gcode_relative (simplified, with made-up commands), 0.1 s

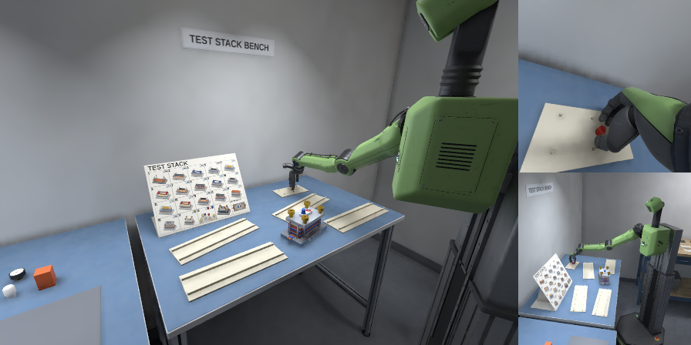R 577 -585 31, 0 0 -100, 44 -90 0, 27, tips 15 26 125, 24 68 126, 6 68 126, -10 40 66. Base. Camera 201 666 559, 41 -85 -32, -90 -43 1

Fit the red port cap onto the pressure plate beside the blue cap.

G91 G1 X0.3 Y-0.2 Z-0.9 A0.0 B0.0 C0.0 S27.1
